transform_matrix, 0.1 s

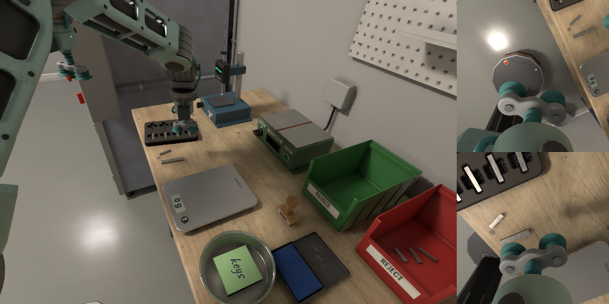R 607 -225 103, -1 0 -100, 46 -89 0, 40. L 457 -46 290, 0 0 -100, 0 -100 0, 40. Camera 84 -516 501, 75 22 -63, 32 -95 5
right matrix: 0.889 0.458 -0.008 0.607 0.458 -0.889 -0.001 -0.225 -0.007 -0.003 -1.000 0.103; gripper: 0.040
left matrix: 1.000 0.000 0.001 0.457 0.000 -1.000 0.000 -0.046 0.001 0.000 -1.000 0.290; gripper: 0.040

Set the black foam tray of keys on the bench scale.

right matrix: 0.864 0.504 0.000 0.640 0.504 -0.864 0.003 -0.197 0.001 -0.003 -1.000 0.102
left matrix: 1.000 0.001 0.000 0.457 0.001 -1.000 0.000 -0.046 0.000 0.000 -1.000 0.290
